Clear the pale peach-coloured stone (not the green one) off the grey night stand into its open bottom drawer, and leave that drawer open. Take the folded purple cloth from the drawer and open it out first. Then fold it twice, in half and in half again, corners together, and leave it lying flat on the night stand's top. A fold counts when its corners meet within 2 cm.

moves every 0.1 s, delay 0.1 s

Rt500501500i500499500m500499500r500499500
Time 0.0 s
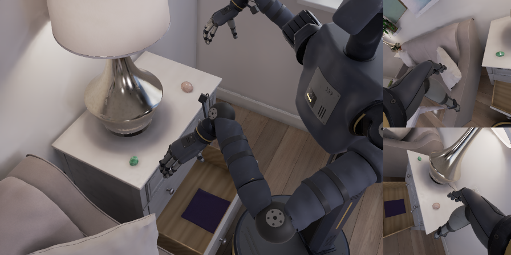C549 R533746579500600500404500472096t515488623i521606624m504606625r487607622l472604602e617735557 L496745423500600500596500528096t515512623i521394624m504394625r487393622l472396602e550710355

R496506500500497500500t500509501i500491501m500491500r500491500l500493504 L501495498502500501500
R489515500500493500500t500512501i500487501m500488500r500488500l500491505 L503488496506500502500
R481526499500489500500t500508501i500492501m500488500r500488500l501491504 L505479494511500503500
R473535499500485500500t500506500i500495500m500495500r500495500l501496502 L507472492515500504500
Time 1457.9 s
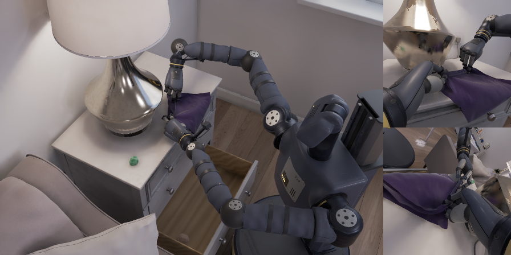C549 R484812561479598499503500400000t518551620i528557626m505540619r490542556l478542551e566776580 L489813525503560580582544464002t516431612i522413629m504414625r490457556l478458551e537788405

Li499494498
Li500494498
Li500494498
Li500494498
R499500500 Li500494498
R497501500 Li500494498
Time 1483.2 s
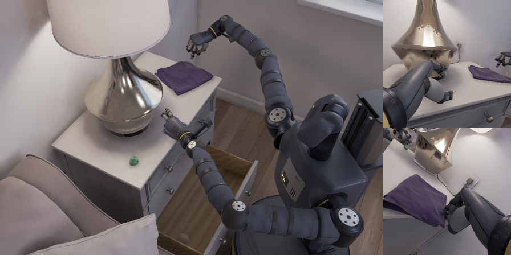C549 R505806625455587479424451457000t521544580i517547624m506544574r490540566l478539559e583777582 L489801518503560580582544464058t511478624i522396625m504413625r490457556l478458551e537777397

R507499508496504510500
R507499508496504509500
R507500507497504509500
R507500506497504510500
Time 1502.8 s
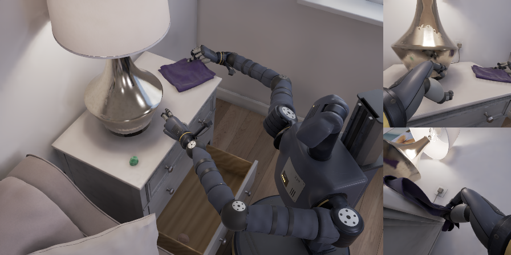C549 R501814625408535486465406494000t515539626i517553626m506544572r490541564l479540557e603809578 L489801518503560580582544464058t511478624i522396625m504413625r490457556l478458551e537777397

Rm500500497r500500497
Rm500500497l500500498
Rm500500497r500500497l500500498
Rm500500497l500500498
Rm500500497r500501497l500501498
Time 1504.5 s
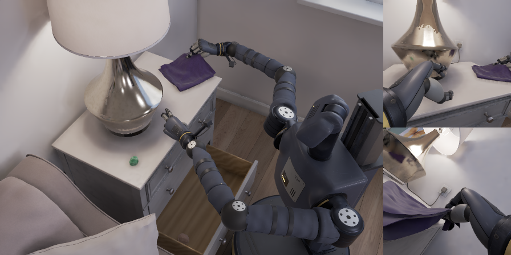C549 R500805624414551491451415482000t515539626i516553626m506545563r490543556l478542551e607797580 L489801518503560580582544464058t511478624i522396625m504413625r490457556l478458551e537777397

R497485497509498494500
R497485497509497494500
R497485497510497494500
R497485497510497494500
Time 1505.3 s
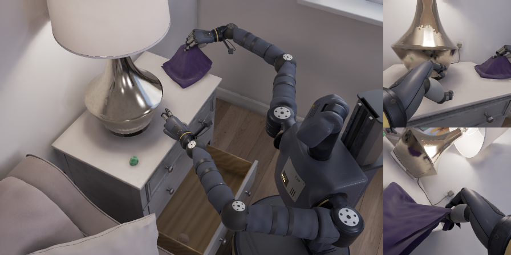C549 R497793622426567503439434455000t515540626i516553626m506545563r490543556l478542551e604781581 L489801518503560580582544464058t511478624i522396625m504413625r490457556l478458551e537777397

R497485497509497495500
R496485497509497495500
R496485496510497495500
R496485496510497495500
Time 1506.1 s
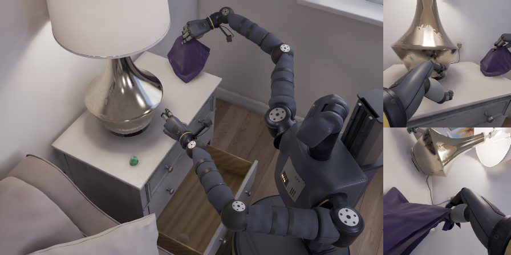C549 R495780620436575518436461433000t515540626i516553626m506545563r490543556l478542551e598767580 L489801518503560580582544464058t511478624i522396625m504413625r490457556l478458551e537777397

R496485495510495499500
R496486496510495500500
R496486496510495500500
R496485496510495499500
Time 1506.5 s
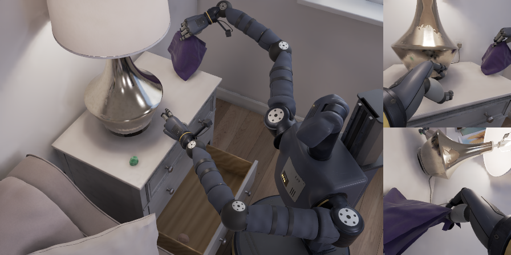C549 R493774618436573525441474424000t515540626i516553626m506545563r490543556l478542551e595763580 L489801518503560580582544464058t511478624i522396625m504413625r490457556l478458551e537777397

R497485496510496499500
R496486496510496500500
R497486496510495500500
R496486496510495499500
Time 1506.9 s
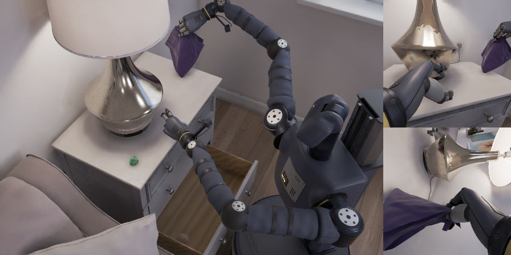C549 R491768617435569532446487417000t514540626i516553626m506545563r490543556l478542551e592759579 L489801518503560580582544464058t511478624i522396625m504413625r490457556l478458551e537777397

R496486497510495499500
R497488496508496499500
R498491497506497500500
R499494499
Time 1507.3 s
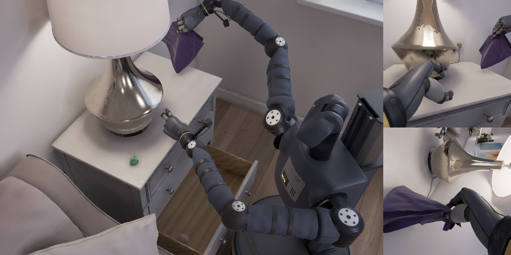C549 R489762616434565536452500412000t514540626i516553626m506545563r490543556l478542551e589756578 L489801518503560580582544464058t511478624i522396625m504413625r490457556l478458551e537777397

hold
hold
hold
hold
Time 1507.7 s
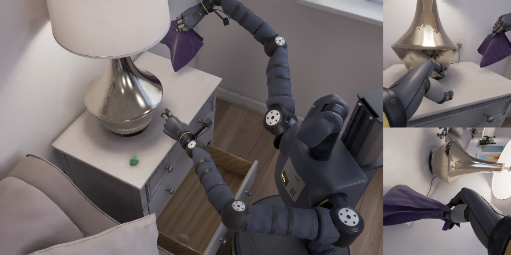C549 R489760616433564537453502412000t514540626i516553626m506545563r490543556l478542551e588755577 L489801518503560580582544464058t511478624i522396625m504413625r490457556l478458551e537777397

hold
hold
hold
hold
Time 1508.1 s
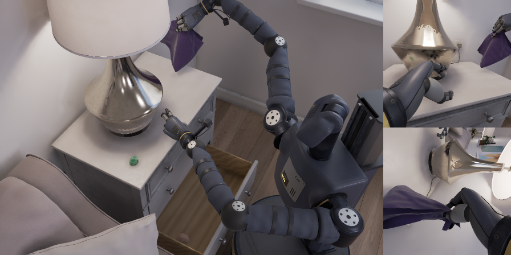C549 R489760616433564537453502412000t514540626i516553626m506545563r490543556l478542551e588755577 L489801518503560580582544464058t511478624i522396625m504413625r490457556l478458551e537777397

hold
hold
hold
hold
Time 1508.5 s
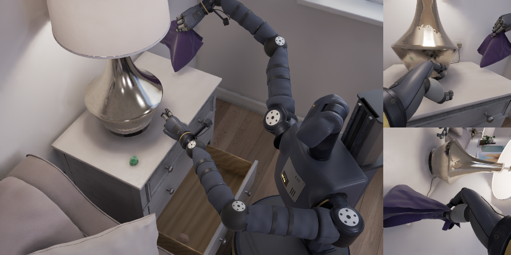C549 R489760615433564537453502412000t514540626i516553626m506545563r490543556l478542551e588755577 L489801518503560580582544464058t511478624i522396625m504413625r490457556l478458551e537777397

hold
hold
hold
R499507493503498499500
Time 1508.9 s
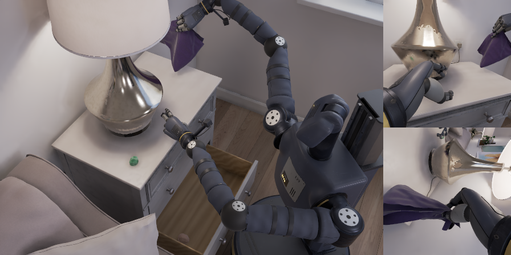C549 R489760615433564537453502412000t514540626i516553626m506545563r490543556l478542551e588755577 L489801518503560580582544464058t511478624i522396625m504413625r490457556l478458551e537777397

R498515486504495498500
R498518483504494498500
R498518483505495497500
R497518482505495497500
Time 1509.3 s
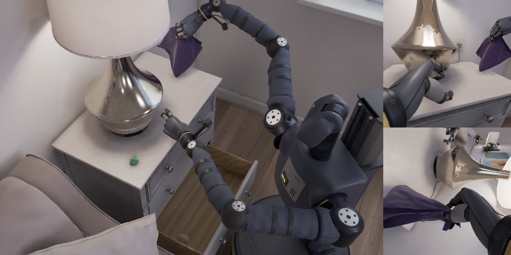C549 R488767610432564536460509409000t514540626i516553626m506545563r490543556l478542551e591756578 L489801518503560580582544464058t511478624i522396625m504413625r490457556l478458551e537777397

R497517480504495498500
R497517480503495498500
R497517481503495498500
R497517481503495498500
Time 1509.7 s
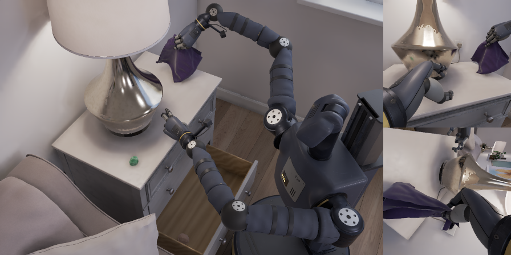C549 R486775601432564535467516407000t514540626i516553626m506545563r490543556l478542551e594757578 L489801518503560580582544464058t511478624i522396625m504413625r490457556l478458551e537777397

R497517481503495498500e503505501
R497517482503496499500
R498517482503497498500
R499516483503497498500
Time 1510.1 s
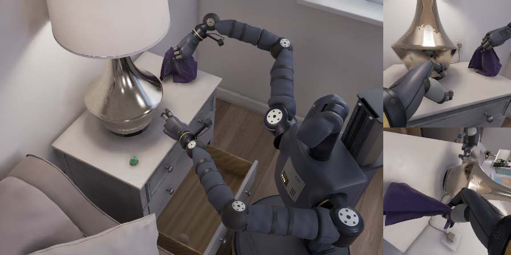C549 R485783593431564534473521406000t514540626i516553626m506545563r490543556l478542551e595758578 L489801518503560580582544464058t511478624i522396625m504413625r490457556l478458551e537777397

R498517483503497499500
R498517484503498499500
R499517485503498499500
R499516485503498499500
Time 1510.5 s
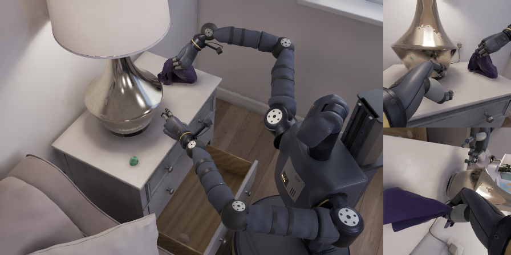C549 R484790586431564535477526406000t514540626i516553626m506545563r490543556l478542551e596758578 L489801518503560580582544464058t511478624i522396625m504413625r490457556l478458551e537777397

R499516485502498499500
R499516486502498499500
R499515486503499499500
R500515486503499499500
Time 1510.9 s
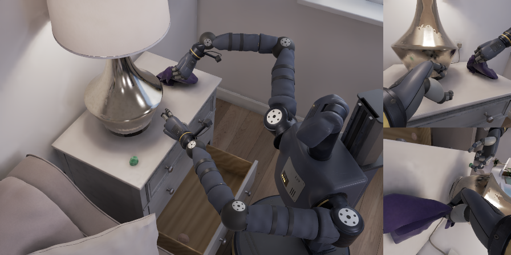C549 R483798580431564535480530407000t514540626i516553626m506545563r490543556l478542551e597757578 L489801518503560580582544464058t511478624i522396625m504413625r490457556l478458551e537777397

R500515487502499499500
R500514488502499499500
R500513489502499499500
R500512490502499499500
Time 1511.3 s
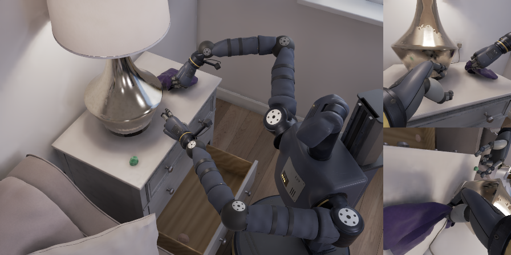C549 R483804574432563537482534408000t514540626i516553626m506545563r490543556l478542551e596755577 L489801518503560580582544464058t511478624i522396625m504413625r490457556l478458551e537777397

R499512490502499499500
R499511491
R500508492501500500500e498501500
R501504495
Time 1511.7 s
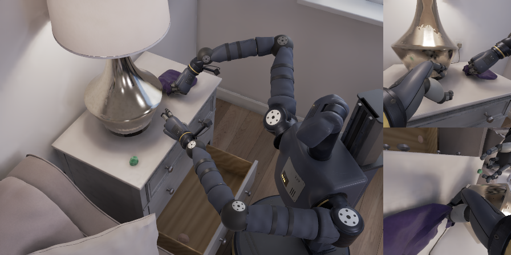C549 R483809570432563538483536408000t514540626i516553626m506545563r490543556l478542551e594754577 L489801518503560580582544464058t511478624i522396625m504413625r490457556l478458551e537777397

R500501498
hold
hold
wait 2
R503499497500497500500
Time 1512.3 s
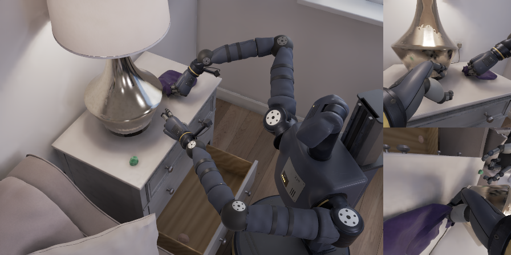C549 R483810569432563538483537409000t514540626i516553626m506545563r490543556l478542551e594755577 L489801518503560580582544464058t511478624i522396625m504413625r490457556l478458551e537777397

R505499494501495500500
R506499493501494500500
R506499493500494500500
R506499493500494500500
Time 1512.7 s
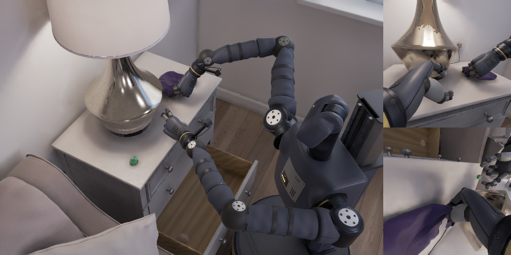C549 R485810567429563533490538408000t514540626i516553626m506545563r490543556l478542551e596756577 L489801518503560580582544464058t511478624i522396625m504413625r490457556l478458551e537777397

R506500493500494500500
R506500493500494500500
R506499494500494500500
R508500494500494500500
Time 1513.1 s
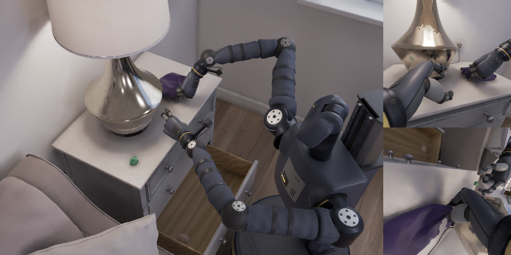C549 R487810563427562527498538407000t514540626i516553626m506545563r490543556l478542551e598758578 L489801518503560580582544464058t511478624i522396625m504413625r490457556l478458551e537777397

R508500494500494500500
R509500495500494500500
R510500495500494500500
R511500495500494499500
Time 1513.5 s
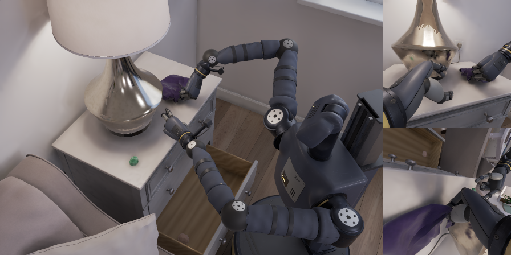C549 R491810561424562520507538408000t514540626i516553626m506545563r490543556l478542551e600759578 L489801518503560580582544464058t511478624i522396625m504413625r490457556l478458551e537777397

R510500496500494500500
R510500496500493500500
R510500496501494500500
R510501496501495500500
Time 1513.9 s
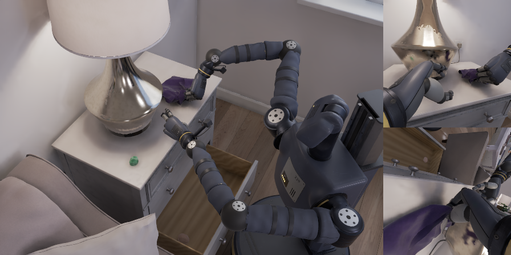C549 R496810559423562512516538409000t514540626i516553626m506545563r490543556l478542551e604761578 L489801518503560580582544464058t511478624i522396625m504413625r490457556l478458551e537777397

R509500496500495500500
R505500498
hold
hold
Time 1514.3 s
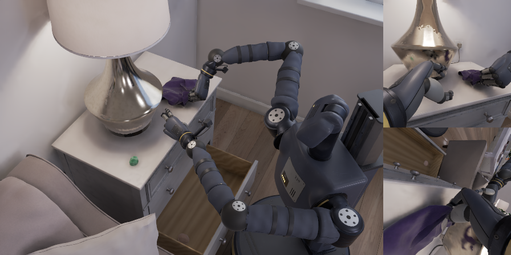C549 R498810557422562508521538410000t514540626i516553626m506545563r490543556l478542551e606762577 L489801518503560580582544464058t511478624i522396625m504413625r490457556l478458551e537777397

hold
R499493504500497501500
R499486508501494503500
R498483510501493504500
R498483510501492505500
